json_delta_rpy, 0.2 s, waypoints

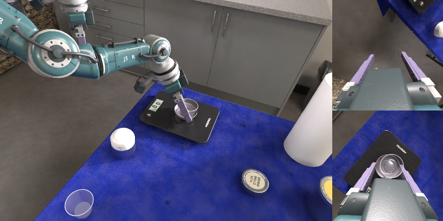R 494 -203 43, 42 -7 -91, -16 -99 0, 67. L 241 -22 161, 0 0 -100, 0 -100 0, 80. Camera 240 -651 499, 29 68 -67, 94 -35 5

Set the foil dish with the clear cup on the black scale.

{"right": {"position": {"x": 1.7, "y": 1.5, "z": -10.0}, "grip": 0.81}, "left": {"position": {"x": -0.1, "y": -0.1, "z": 0.0}}}
